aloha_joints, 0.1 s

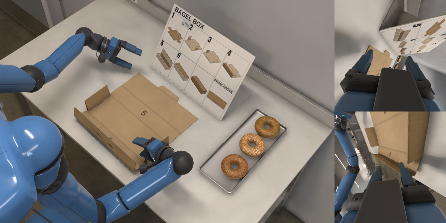R joints 19 4 104 62 -115 6, 437 -150 110, 1 85 -53, 0 -53 -85, 50. L joints 14 36 50 61 -70 7, 735 185 91, 50 -73 -47, 27 -39 88, 94. Torso joints 681. Base. Camera -57 -720 1356, 44 39 -81, 67 -74 0
[0.237, 0.630, 0.878, 1.071, -1.218, 0.119, 1.00, 0.333, 0.072, 1.814, 1.089, -2.006, 0.108, 0.53, 0.681, 0.000, 0.000, 0.000]

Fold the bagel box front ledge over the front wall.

[0.237, 0.630, 0.877, 1.071, -1.217, 0.118, 1.00, 0.336, 0.064, 1.819, 1.087, -1.995, 0.084, 0.53, 0.681, 0.000, 0.000, 0.000]
